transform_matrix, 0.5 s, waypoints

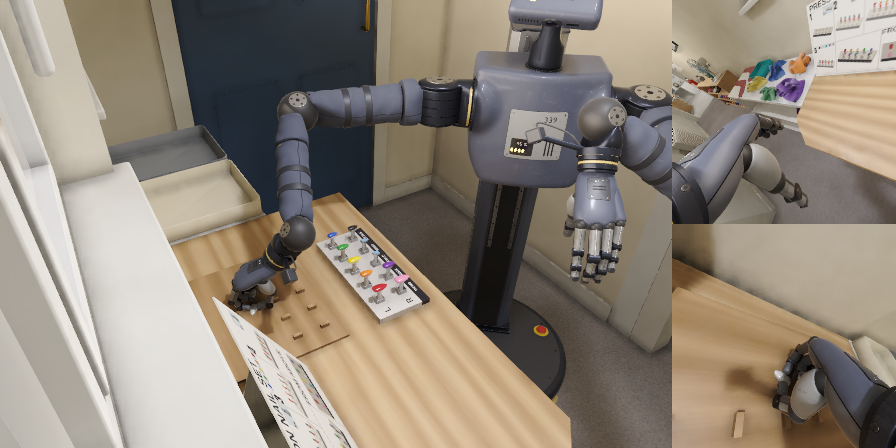R 493 -582 4, 1 -3 -100, 25 -97 3, 4, tips 17 32 106, 18 59 108, 7 44 74, -10 41 66, -22 39 59. L 527 24 277, 0 0 -100, -100 0 0, 96, tips 15 12 123, 21 -106 124, 4 -106 125, -13 -107 122, -28 -104 102. Base. Camera 1306 -228 873, -79 -16 -59, -18 98 -2
right matrix: 0.967 0.254 0.013 0.493 0.254 -0.967 -0.025 -0.582 0.006 0.028 -1.000 0.004; gripper: 0.004; thumb: 0.017 0.032 0.106; index: 0.018 0.059 0.108; middle: 0.007 0.044 0.074; ring: -0.010 0.041 0.066; little: -0.022 0.039 0.059
left matrix: 0.000 -1.000 0.000 0.527 -1.000 0.000 0.000 0.024 0.000 0.000 -1.000 0.277; gripper: 0.096; thumb: 0.015 0.012 0.123; index: 0.021 -0.106 0.124; middle: 0.004 -0.106 0.125; ring: -0.013 -0.107 0.122; little: -0.028 -0.104 0.102
base: 0.000 0.000 0.000

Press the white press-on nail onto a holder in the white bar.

right matrix: 0.960 0.280 0.009 0.489 0.280 -0.960 -0.024 -0.579 0.002 0.025 -1.000 0.031; gripper: 0.001; thumb: 0.018 0.035 0.105; index: 0.019 0.055 0.107; middle: 0.007 0.044 0.069; ring: -0.010 0.041 0.061; little: -0.020 0.040 0.056
left matrix: 0.000 -1.000 0.000 0.527 -1.000 0.000 0.000 0.024 0.000 0.000 -1.000 0.276
